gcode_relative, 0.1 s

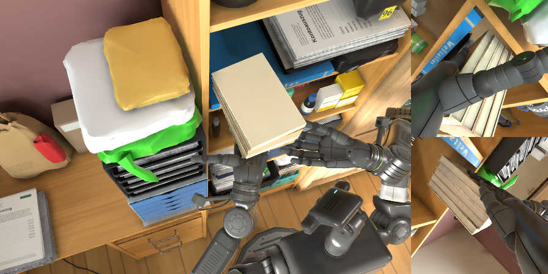R 290 61 1508, 26 49 83, 39 74 -55, 29, tips 55 104 74, 26 142 99, 4 153 102, -18 144 97, -40 123 85. L 350 202 1512, 39 -26 88, -81 35 47, 96, tips 122 -3 33, 34 -149 89, 6 -158 97, -23 -148 93, -49 -123 83. Camera 64 396 2215, 37 -12 -92, -32 -95 0

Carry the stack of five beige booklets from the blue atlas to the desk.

T1 G91 G1 X-10.5 Y-0.7 Z4.1 A0.0 B-0.2 C2.1 S29.7
T2 G91 G1 X-13.6 Y0.3 Z4.0 A-0.1 B0.0 C0.5 S96.0
